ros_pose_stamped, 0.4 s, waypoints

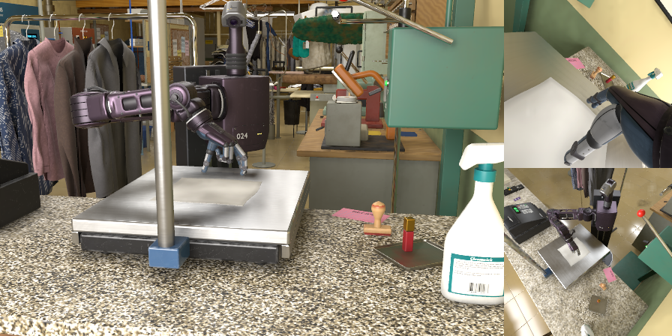R 373 -248 1085, 1 1 -100, 73 68 1, 81, tips 13 -10 103, 20 86 105, 5 85 106, -9 34 55, -19 34 49. Camera 1431 -895 1371, -80 55 -22, 57 82 0
pose: {position: {x: 0.3727, y: -0.2477, z: 1.0846}, orientation: {x: 0.399, y: 0.917, z: 0.006, w: 0.003}}
gripper: {position: 0.0806}
thumb: {thumb_x: 0.0127, thumb_y: -0.0104, thumb_z: 0.1033}
index: {index_x: 0.0198, index_y: 0.0862, index_z: 0.1053}
middle: {middle_x: 0.0047, middle_y: 0.0854, middle_z: 0.1056}
ring: {ring_x: -0.0087, ring_y: 0.0337, ring_z: 0.0553}
little: {little_x: -0.0186, little_y: 0.0339, little_z: 0.0488}

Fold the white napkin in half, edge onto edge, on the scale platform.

pose: {position: {x: 0.3724, y: -0.2476, z: 1.0804}, orientation: {x: 0.399, y: 0.917, z: 0.006, w: 0.003}}
gripper: {position: 0.0749}
thumb: {thumb_x: 0.0127, thumb_y: -0.0063, thumb_z: 0.1043}
index: {index_x: 0.0199, index_y: 0.0831, index_z: 0.1053}
middle: {middle_x: 0.0049, middle_y: 0.0828, middle_z: 0.1050}
ring: {ring_x: -0.0087, ring_y: 0.0338, ring_z: 0.0554}
little: {little_x: -0.0176, little_y: 0.0329, little_z: 0.0498}
